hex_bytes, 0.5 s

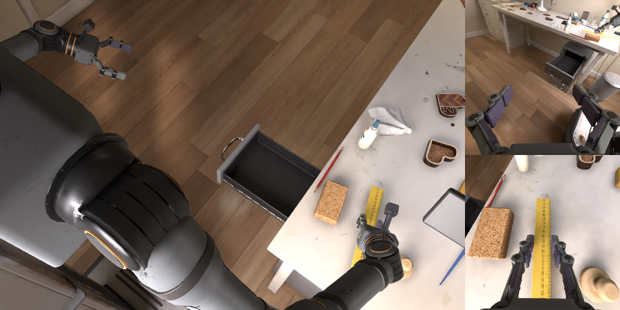R 375 965 310, 24 76 61, 93 0 -37, 33. L -291 902 779, 91 42 -4, 2 -14 -99, 106. Camera 1747, 2 89 46, 100 -2 0

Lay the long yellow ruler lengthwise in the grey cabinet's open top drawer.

84A7F77AA800800800FFF800801800800800800000
